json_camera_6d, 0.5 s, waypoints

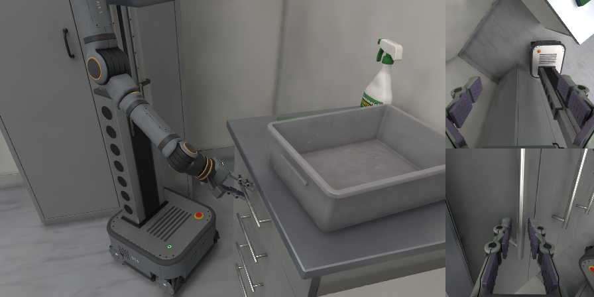R 64 125 929, 74 45 50, -63 72 30, 25. L 213 -562 1068, 0 84 55, -53 46 -71, 106. Camera 650, 0 -84 -55
{"right": {"position": [0.064, 0.125, 0.929], "rotation": [0.225, 0.532, -0.816, -0.629, 0.719, 0.295], "gripper": 0.025}, "left": {"position": [0.213, -0.562, 1.068], "rotation": [0.848, 0.291, -0.443, -0.530, 0.463, -0.710], "gripper": 0.106}}

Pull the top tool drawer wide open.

{"right": {"position": [0.064, 0.125, 0.928], "rotation": [0.225, 0.532, -0.816, -0.629, 0.719, 0.295], "gripper": 0.000}, "left": {"position": [0.213, -0.562, 1.068], "rotation": [0.848, 0.291, -0.443, -0.530, 0.464, -0.710], "gripper": 0.106}}
